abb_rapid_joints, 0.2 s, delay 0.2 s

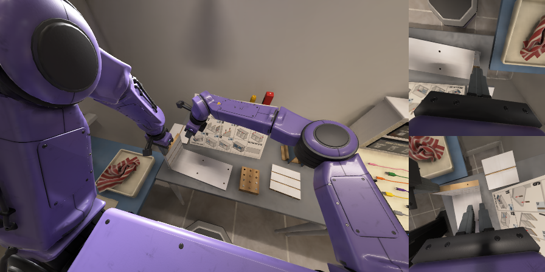R joints 99 -4 76 69 90 70 -33, 496 185 199, 4 36 -93, 99 -11 0, 14. L joints 155 -9 -8 128 31 -34 -21, 397 272 168, 1 0 -100, 11 99 0, 0. Torso joints 789. Base. Head 14 52. Camera 123 19 698, 60 15 -79, 24 -97 0
T_ROB_R: MoveAbsJ [99.3,-4.5,76.3,69.1,90.2,69.5,-33.5], vmax, fine, tool0;
T_ROB_R: g_MoveTo 13.9;
T_ROB_L: MoveAbsJ [155.5,-8.6,-7.7,128.5,31.3,-34.2,-20.7], vmax, fine, tool0;
T_ROB_L: g_MoveTo 0.0;
Set_torso [789.2];
Set_base [0.0,0.0,0.0];
Set_head [14.1,52.0];

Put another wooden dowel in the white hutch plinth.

T_ROB_R: MoveAbsJ [104.2,5.4,73.2,82.8,88.8,73.9,-32.1], vmax, fine, tool0;
T_ROB_R: g_MoveTo 17.9;
T_ROB_L: MoveAbsJ [156.9,-8.5,-8.4,129.0,30.9,-35.2,-20.8], vmax, fine, tool0;
Set_base [-0.1,0.0,0.0];
